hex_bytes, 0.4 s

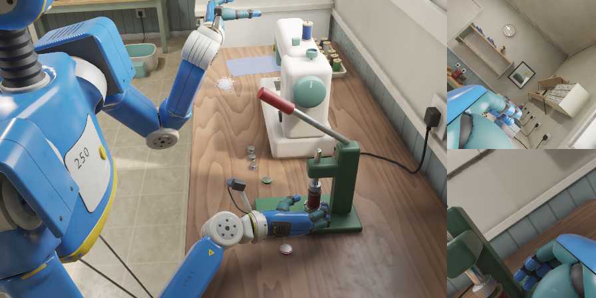R 155 650 716, 51 24 82, 85 0 -53, 46, tips 15 16 125, 21 77 126, 4 77 125. L 33 337 1141, 83 -5 55, 55 18 -82, 96, tips 15 12 123, 21 -106 124, 4 -106 125. Camera 716, -3 57 82, 100 5 0

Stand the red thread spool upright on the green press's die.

86E80A4ED80080080048D7FE75F8008018968017FF8A38018007FF800800800800000800800800800800800800800800
